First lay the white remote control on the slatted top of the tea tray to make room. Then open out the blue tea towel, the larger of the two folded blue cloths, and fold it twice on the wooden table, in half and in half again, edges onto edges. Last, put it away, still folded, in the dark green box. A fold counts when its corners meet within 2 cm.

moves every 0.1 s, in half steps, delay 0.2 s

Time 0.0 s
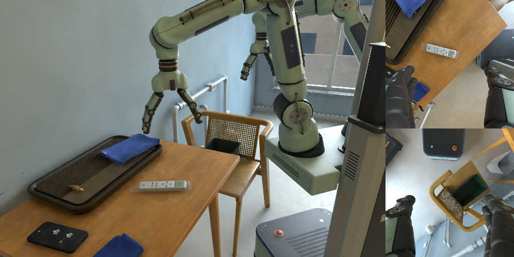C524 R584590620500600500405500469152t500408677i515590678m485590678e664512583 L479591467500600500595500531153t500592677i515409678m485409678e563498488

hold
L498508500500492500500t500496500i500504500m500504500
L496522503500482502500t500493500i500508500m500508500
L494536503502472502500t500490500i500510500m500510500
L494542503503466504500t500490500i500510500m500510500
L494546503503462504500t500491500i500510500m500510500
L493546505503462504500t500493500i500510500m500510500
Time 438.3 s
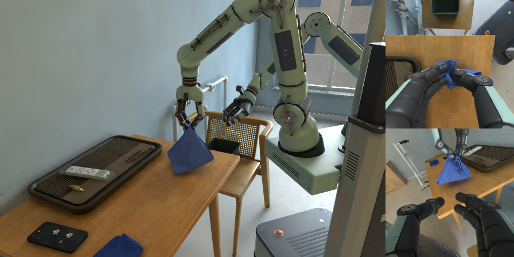C524 R538625550442546432446541574023t500477676i515522678m485521678e633527574 L493616522499599512592506461000t500510678i515491679m485489679e563499483

R490498499464524461500 L508500501509502491500
R490498497464524461500 L508500501509504491500
R492500497465524463500 L506500501509504491500
R492500497465526463500 L506500501509502493500
R492498497464526461500 L508500501509502493500
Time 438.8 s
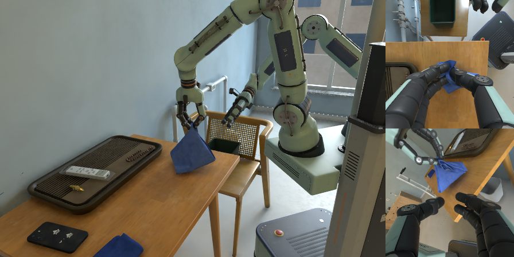C524 R536625550444544430483577562023t500477676i515522678m485521678e629529571 L495615522506598519591502459000t500511678i515491679m485489679e561499483

R492496497464524461500e485506482 L508498499509502491500
R492498499464524461500e485508482 L508498499509502491500
R492500497464524461500e486508484 L506500501509502493500
R491498495464524459500 L506500499509502495500
R491496495464522459500 L508500501511502494500
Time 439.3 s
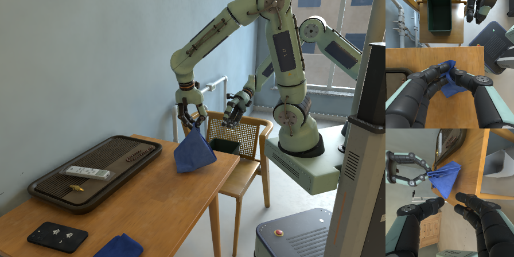C524 R534625549443541429521591536023t500477676i515522678m485521678e626531568 L497615522513596526591499458000t500511678i515491679m485489679e560500484

R491498495466520458500 L508502499511502494500
R494498497466520458500 L508500499511502494500
R492496497466520456500 L508500499509500495500
R491496495464520457500 L506500499510500497500
R491496493464520459500 L506500499509502495500
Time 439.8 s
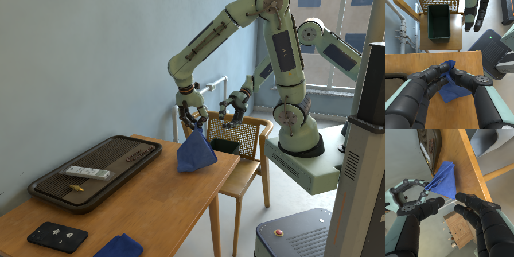C524 R532624548444540427558582501023t500477676i515522678m485521678e623533565 L499615523518592535590499456000t500511678i515491679m485489679e558500484

R493498495466520458500e485510482 L506500499511502494500
R494496497466520456500 L508500499511502494500
R491496495466520456500 L508500499512500496500
R491498495466520458500 L508500499510500497500
R491498495466520458500 L508500499509502495500
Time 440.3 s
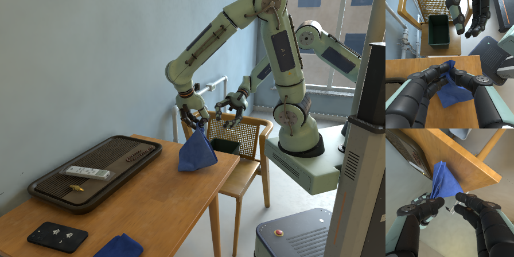C524 R529623547446538425581548467023t500477676i515522678m485521678e619535561 L501615522522588543589499455000t500510678i515491679m485489679e556501485

R493496495466520460500 L506500499509502495500
R493498495471518466500 L504500499510500497500
R495498497478512475500 L504500497508500497500
R498498498488506484500 L504500499
R498498500493504493500
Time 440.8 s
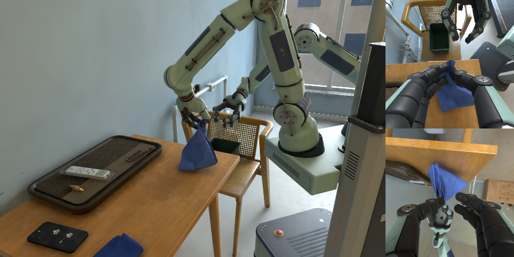C524 R527622545446534423583507444023t500477676i515522678m485521678e617538559 L503615523525583550589500455000t500510678i515491679m485489679e554501486

R500500500498502498500
hold
hold
hold
R496496499 L498498498491498505500
R492492497 L494498499479496511500
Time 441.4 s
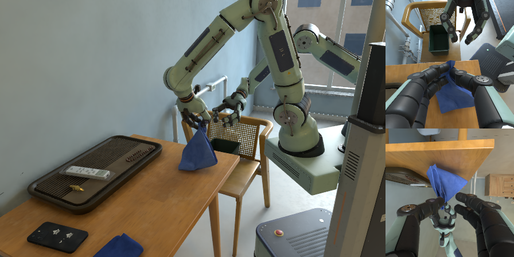C524 R527622545446534423582500442023t500477676i515522678m485521678e616538558 L503616523526582551589500454000t500510678i515491679m485489679e553502486

R490490497e494504489 L492496501472496516500
R488492498 L490498501468496519500
R487492496 L488498502468494519500
R487490496 L488496500468494519500
R488490498 L490498499468494519500
